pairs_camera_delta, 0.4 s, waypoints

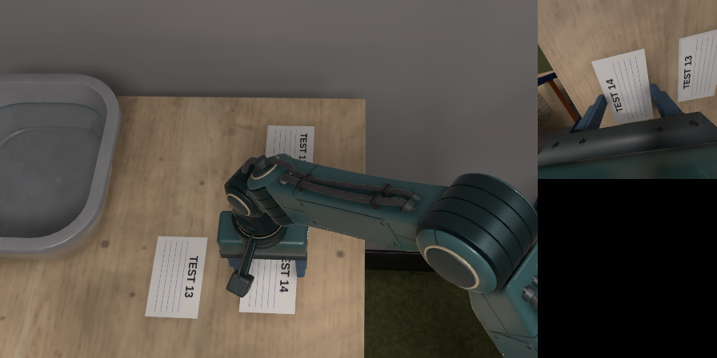R 1 121 1011, 8 51 86, -99 -2 10, 75. Camera 977, -8 -51 -86

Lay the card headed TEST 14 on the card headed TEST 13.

position x=-95 y=-2 z=+11 rotation rx=+0.0 ry=+0.0 rz=+0.0 grip=-3
